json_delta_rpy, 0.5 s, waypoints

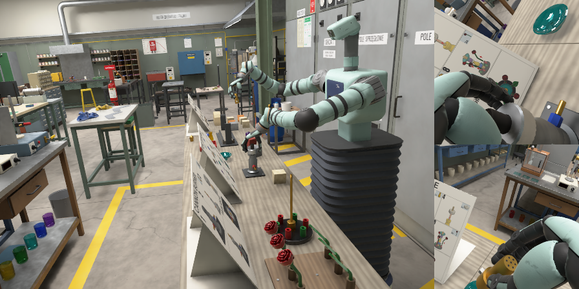R 523 -291 352, -3 50 -86, 100 7 0, 10, tips 12 27 104, 20 48 105, 5 50 105. L 488 -1 123, 0 2 -100, -93 38 1, 54, tips 12 -6 104, 21 -72 105, 5 -73 105. Base. Camera 716 1447 629, -3 -95 -30, -100 6 -8

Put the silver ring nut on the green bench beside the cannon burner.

{"right": {"position": {"x": 0.3, "y": -0.9, "z": 0.1}, "grip": 0.00, "thumb": {"thumb_x": 0.4, "thumb_y": 15.0, "thumb_z": -5.5}, "index": {"index_x": -1.4, "index_y": -5.9, "index_z": -2.1}, "middle": {"middle_x": -0.1, "middle_y": -9.8, "middle_z": -4.8}}, "left": {"position": {"x": 0.0, "y": 2.0, "z": -0.3}, "rotation": {"roll": -0.9, "pitch": 1.0, "yaw": -61.5}, "thumb": {"thumb_x": 0.2, "thumb_y": -0.9, "thumb_z": 0.0}, "index": {"index_x": -0.9, "index_y": -0.7, "index_z": 0.0}, "middle": {"middle_x": 0.0, "middle_y": 0.3, "middle_z": 0.0}}}
